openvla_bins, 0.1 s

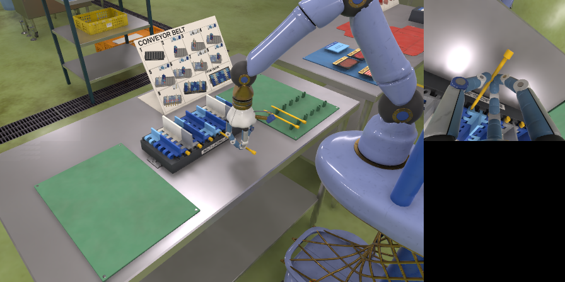R 93 10 1072, 2 79 61, -71 44 -55, 3, tips 0 -15 147, 6 4 147, -6 4 146. Base. Camera 725, 0 -78 -62

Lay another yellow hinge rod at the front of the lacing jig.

127 127 129 128 128 128 0 128 128 128 128 128 128 128 128 128 128 128 128
